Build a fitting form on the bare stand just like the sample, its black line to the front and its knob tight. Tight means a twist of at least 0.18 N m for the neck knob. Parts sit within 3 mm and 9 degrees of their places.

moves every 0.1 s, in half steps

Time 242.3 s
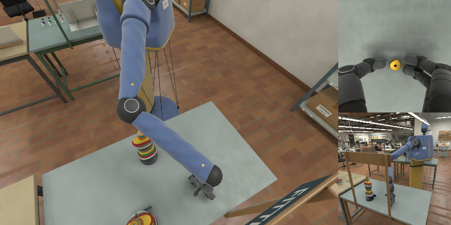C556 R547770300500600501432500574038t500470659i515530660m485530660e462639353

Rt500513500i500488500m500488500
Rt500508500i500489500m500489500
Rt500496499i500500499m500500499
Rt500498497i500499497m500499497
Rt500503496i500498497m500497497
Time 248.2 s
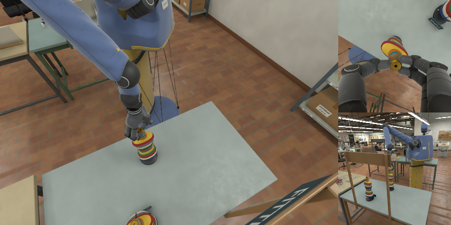C556 R465685350499600500444499417017t500480658i515519660m485519660e399518385

R501498502499582498500t500508496i500492496m500492496
R501498502500594500500
R501498502500594500500e484528490
R501498502500594500500t500508496
R501498502500594500500
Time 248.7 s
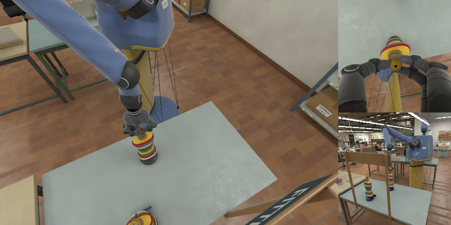C556 R466685350500600500400500493016t500480658i515518660m485518660e394522384

R500498503500594500500
R500496503500594500500e485526494
R498496501500594500500
R498498501500594500500
R497498503500594500500
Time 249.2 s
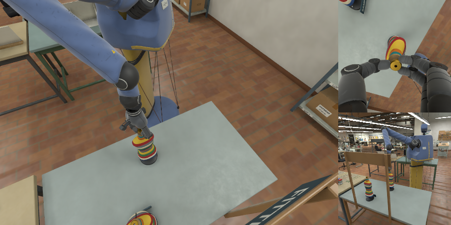C556 R466685349500600501434500575016t500480658i515518660m485518660e390527384

R497498503500594500500e486526496
R497498503501594502500
R497498503501594502500
R497498503498594501500
R497498503498594501500e485526497
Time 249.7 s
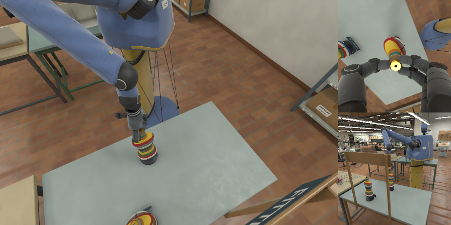C556 R465685349500600500519500598016t500480658i515518659m485518660e386531385

R498498504500594500500
R498498504500594500500
R498498504500594500500
R498498504500594500500e487524498
R500498506500594500500
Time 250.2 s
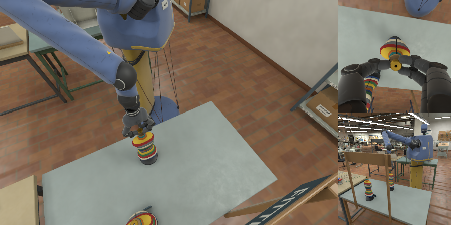C556 R465685349501600500590499545016t500480658i515518659m485518660e381536385

R500498506500596500500
R500498506500594500500
R501498504500592500500e490522495
R501498504500590500500
R501498504500590500500
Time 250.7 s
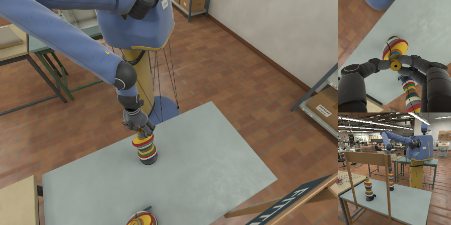C556 R465685350501600500590499457016t500480658i515518659m485518660e378541385

R501498504500590500500e493524495
R501498504500590500500
R501498504500590500500
R503498503500588500500t500507497i500494498m500494498
R503498503500564500500t500503499i500497499m500497499
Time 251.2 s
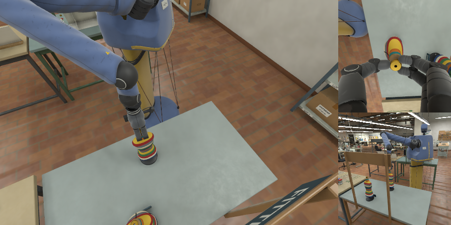C556 R465685350500600499529499404016t500480658i515518660m485518660e376545385

R503498503500532500500t500499500i500501500m500501500
R501498504500512500500t500498500i500502500m500502500
Rt500497500i500503500m500503500
Rt500496500i500503500m500503500
R501498502t500498500i500503500
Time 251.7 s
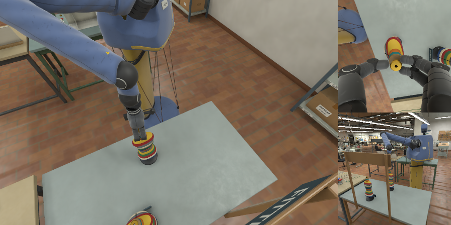C556 R465685350500600499520499402024t500475658i515522660m485522660e376545385

hold
Rm500501500
R500498503500484500500i500501500m500501500
R500498503500448500500t500499500m500501500e503500497
R498496501500418500500
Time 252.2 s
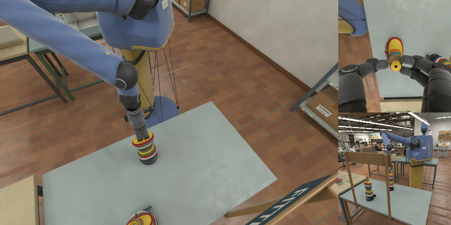C556 R465685350500600500546500411026t500475658i515524660m485523660e377545385

R500496500500406500500t500499501
R500498500500406500500e513492494
R501498502500406500500
R501496502500406500500
R501496502500408500500e513490494
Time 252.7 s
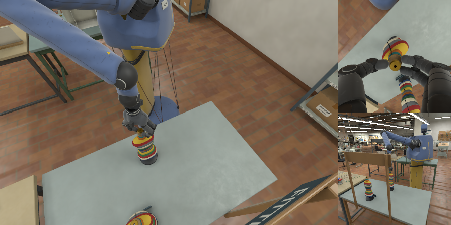C556 R465685350500600500598500482027t500474659i515524660m485524660e379540385

R501496502500406500500
R500498503500406500500
R500498503500408500500e512492495
R501498502500408500500
R501498502500406500500
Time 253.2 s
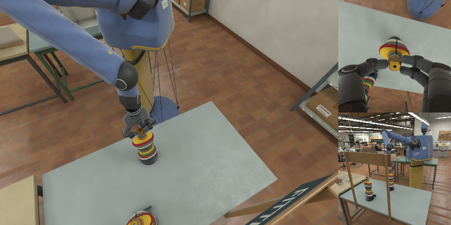C556 R465685350500600501575500566027t500474659i515524660m485524660e382536385

R503496503500406500500e513490494
R503496503500406500500
R501498502499406498500
R500498503499406498500
R500496503500406500500e513492497
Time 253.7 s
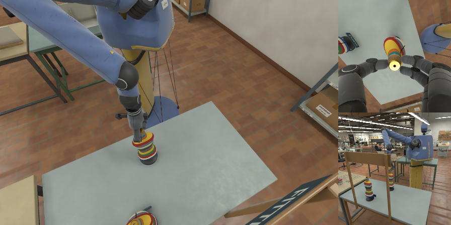C556 R465685350500600500493500600027t500474659i515524660m485524660e386531384

R500496503500408500500
R501498502499408498500
R500498503499408498500
R501498504500406500500e513492494
R501496504500406500500
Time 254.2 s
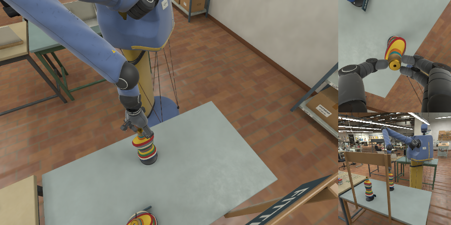C556 R466685350500600500417500556027t500474659i515524660m485524660e389527384

R500498503500408500500
R500498503499408498500
R500498503499406498500e513490497
R500496503500406500500t500504500i500497500m500497500
R500496503500408500500t500506500i500495500m500495500
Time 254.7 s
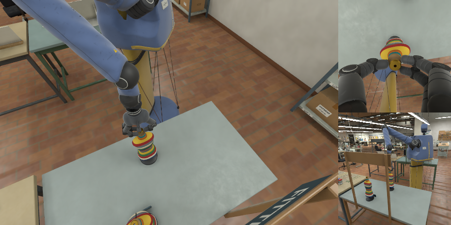C556 R465685350500600500405500469024t500476659i515522660m485522660e394522384

R501498504500406500500i500495500m500495500e515492496
R501498504500406500500t500499500i500495500m500495500
R497496503499408498500t500499499i500499500m500499500
R497496503499416498500t500505497i500495498m500496498
R500498503500450500500t500512494i500491495m500493496
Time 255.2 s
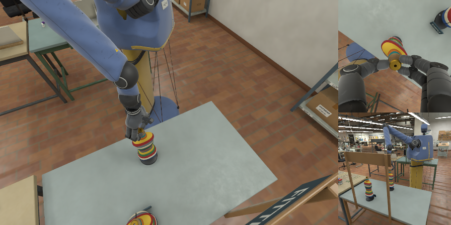C556 R465685350500600500460500409018t500478658i515519660m485518660e399517385

Rt500515492i500488493m500489494
hold
Rt500514493i500487494m500489495
R501496502500510500500
R501496502500544500500
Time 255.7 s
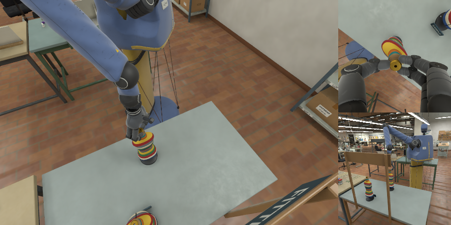C556 R465685350500600500454500411015t500480658i515518659m485517659e399517385

R501496502500578500500e482524494
R501496502500590500500
R501496502500592500500
R501496502500594500500
R501496502500594500500e483524496
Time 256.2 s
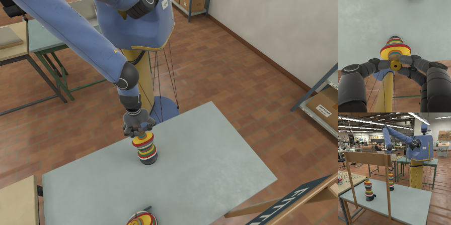C556 R466685350500600500402501478015t500480658i515518660m485517659e394522385

R500496503498592501500
R498496501498592501500
R498498501500592500500e486524493
R500498503500592500500
R498498504500592500500
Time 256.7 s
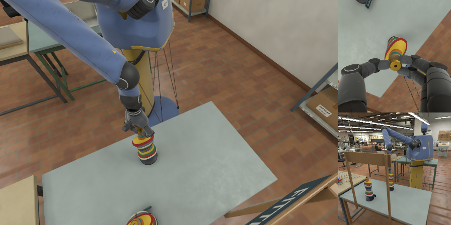C556 R466685349500600500422500563015t500480658i515518660m485517659e390527384

R498498504500594500500
R498496504500592500500e483526496
R497496505500592500500
R497498505500594500500
R497496505500592500500
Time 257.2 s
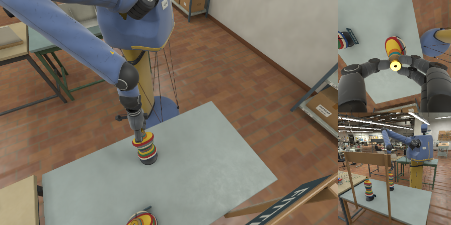C556 R465685349500600500502500600015t500480658i515518660m485517659e386532384

R498496507500592500500
R498498507500594500500e486526496
R498498507500592500500
R498496507500592500500
R498496507500592500500
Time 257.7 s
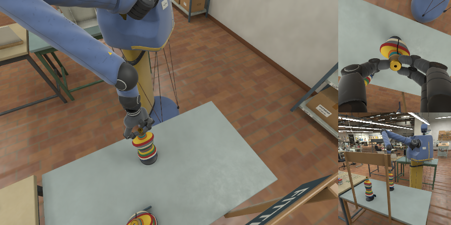C556 R465685349500600500580500561015t500480658i515518660m485517659e382536385

R501498507500592500500
R501496507500592500500e490524495
R501496507500594500500
R501498507500594500500
R501496507500592500500e492522496
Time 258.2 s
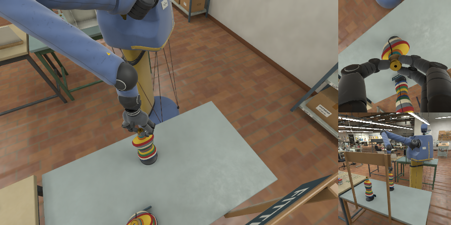C556 R465685349500600500597500475015t500480658i515518660m485517659e379540385

R502496506500590500500
R502496506500592500500
R502496506500594500500
R502498506500592500500e492522496
R503498503500588500500t500511494i500490495m500491496
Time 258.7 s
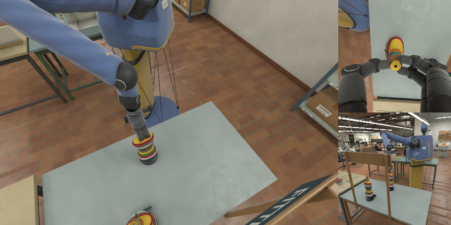C556 R465685350500600500541500409015t500480658i515518660m485517659e377545385

R503496503500562500500t500504498i500496498m500496499
R501498504500530500500t500499500i500501500m500501500
R501498504500510500500t500498500i500502500m500502500
Rt500497500i500503500m500503500
Rt500496500i500503500m500504500
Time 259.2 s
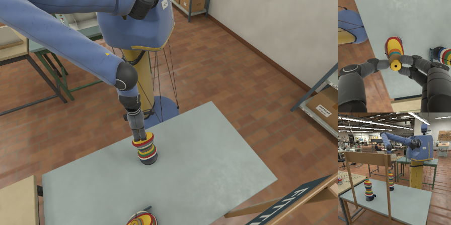C556 R465685350500600500520500402022t500476658i515521660m485520660e376546385

Ri500503500
Rt500499500
R501496502500490500500m500502500
R501496502500456500500
R500498503500422500500e507494496
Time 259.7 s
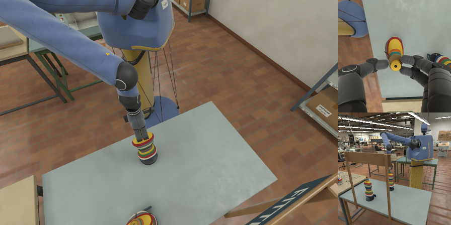C556 R465685350500600500542500409026t500475658i515524660m485523660e377545385

R500498503500408500500
R500498500500406500500
R500498500500406500500e513490494
R501498502500408500500
R501496502500408500500
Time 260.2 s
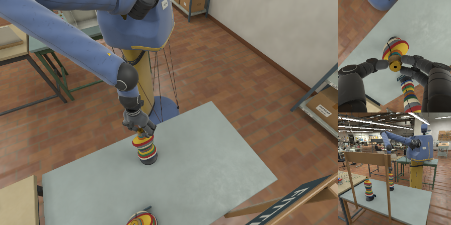C556 R465686350500600501598501478026t500475658i515524660m485524660e379541384

R500496500499408498500e509490498
R498498501499408498500
R500498503500406500500
R503496503500406500500e513492494
R503496503500408500500
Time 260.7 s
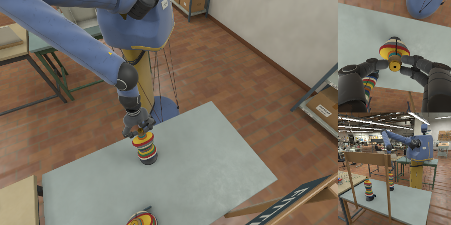C556 R465685350500600500577500564026t500475658i515524660m485524660e382537384

R501498502500408500500
R501498502500406500500
R501496502499406498500e513492497
R503498503499406498500
R500498503500408500500
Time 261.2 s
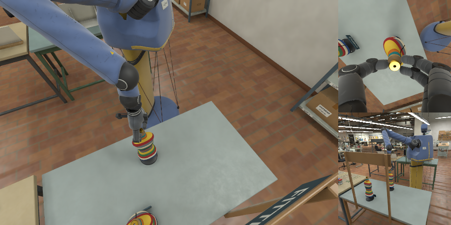C556 R465686350500600500497500600026t500475658i515524660m485524660e386532384

R500496503500406500500e515490496
R503496503500408500500
R501496504499408498500
R500496503499406498500e512490498
R500496503500406500500
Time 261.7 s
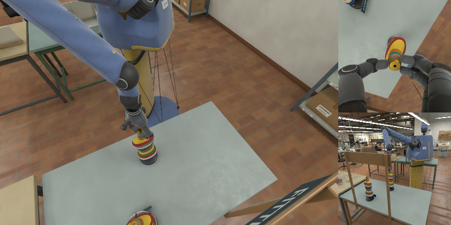C556 R466685350500600500419500559026t500475658i515524660m485524660e389528384

R501498504500406500500
R501498504500408500500
R501498504500408500500e512494495
R501496504499406498500t500502500i500498500m500499500
R500496503499406498500t500506500i500495500m500495500
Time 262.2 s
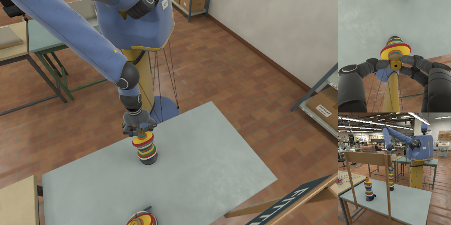C556 R466685350500600500404500472025t500476658i515523660m485523660e393523384

R498498504500408500500i500495500
R500498503500408500500t500500501i500495500m500495500
R500496503500406500500t500497500i500500499m500495500e515492496
R500496503500410500500t500503498i500496498m500497499
R500498503500442500500t500510495i500491496m500493496
